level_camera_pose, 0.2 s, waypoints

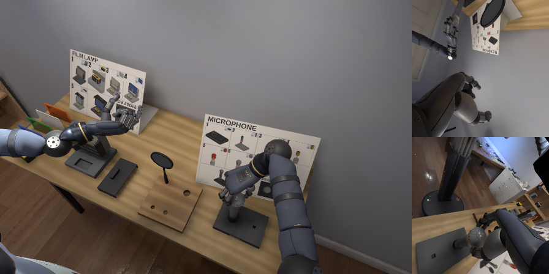R 108 779 365, 1 100 0, -96 0 -28, 46, tips 15 15 124, 24 74 125, 6 76 125, -10 41 66, -22 39 59. L -229 555 566, 39 -31 87, -89 -36 27, 39, tips 16 -10 124, 15 -84 125, 6 -43 74, -10 -40 66, -22 -40 59. Camera 1776, 1 78 62, 100 -1 0
R527695341501600500404500472046t500500500i500500500m500500500r500500500l500500500 L443639391539469587411464527039t500500500i500500500m500500500r500500500l500500500

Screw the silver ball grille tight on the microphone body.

R527695341501600500401501511029t502524495i498490498m499489497r500500498l501501498
